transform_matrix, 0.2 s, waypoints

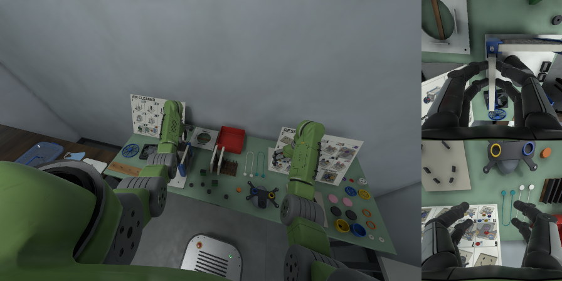R 579 -246 210, 0 0 -100, 0 100 0, 78, tips 18 -47 146, 18 47 147, -18 47 147, -18 -47 147. L 601 353 165, -2 -1 -100, -100 -6 2, 6, tips 18 11 146, 18 -11 146, -18 -10 146, -18 12 146. Base. Head 16 52. Camera 108 22 887, 59 17 -79, 27 -96 0
right matrix: -1.000 0.000 -0.002 0.579 0.000 1.000 0.000 -0.246 0.002 0.000 -1.000 0.210; gripper: 0.078; thumb: 0.018 -0.047 0.146; index: 0.018 0.047 0.147; middle: -0.018 0.047 0.147; ring: -0.018 -0.047 0.147
left matrix: 0.063 -0.998 -0.019 0.601 -0.998 -0.063 -0.010 0.353 0.009 0.019 -1.000 0.165; gripper: 0.006; thumb: 0.018 0.011 0.146; index: 0.018 -0.011 0.146; middle: -0.018 -0.010 0.146; ring: -0.018 0.012 0.146
base: 0.000 0.000 0.000
head: 0.277 0.901

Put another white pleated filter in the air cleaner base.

right matrix: -1.000 0.000 -0.001 0.579 0.000 1.000 0.000 -0.246 0.001 0.000 -1.000 0.210; gripper: 0.077; thumb: 0.018 -0.047 0.147; index: 0.018 0.047 0.146; middle: -0.018 0.047 0.146; ring: -0.018 -0.047 0.146
left matrix: 0.055 -0.998 -0.013 0.601 -0.999 -0.055 0.000 0.353 -0.001 0.013 -1.000 0.147; gripper: 0.000; thumb: 0.018 -0.009 0.136; index: 0.018 0.018 0.129; middle: -0.018 0.020 0.128; ring: -0.018 -0.018 0.128
head: 0.275 0.901
